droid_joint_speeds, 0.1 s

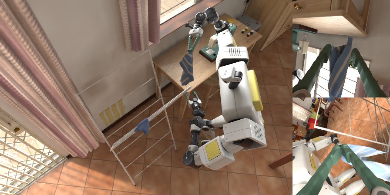R joints 28 80 56 126 -65 55 134, 385 -330 1279, 23 88 -41, 61 -46 -65, 2. L joints 70 16 -92 120 -2 -36 -139, 327 -214 879, 19 -92 -34, 98 20 0, 50. Torso joints 390. Camera 554 772 2408, 8 -51 -85, -99 -10 -4

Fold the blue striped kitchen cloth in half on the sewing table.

[0.04, 0.21, -0.21, 0.13, 0.56, -0.16, 0.44, 1.00, -0.30, 0.13, -0.06, -0.09, 0.56, 0.48, -0.55, 0.60, 0.000]
